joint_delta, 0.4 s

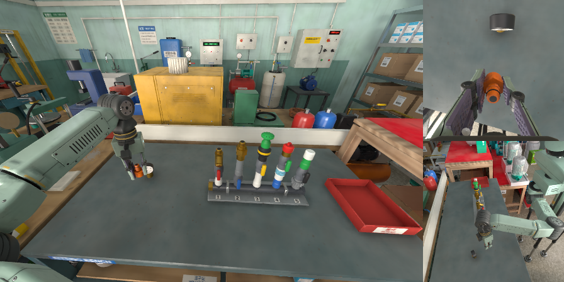R joints -81 103 76 93 75 103 145, 658 277 119, -1 0 -100, 33 -94 0, 27. Torso joints 617. Base. Camera 245 2 517, 84 1 -54, 2 -100 0

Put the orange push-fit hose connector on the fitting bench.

R483453543524548457509491 B500500500
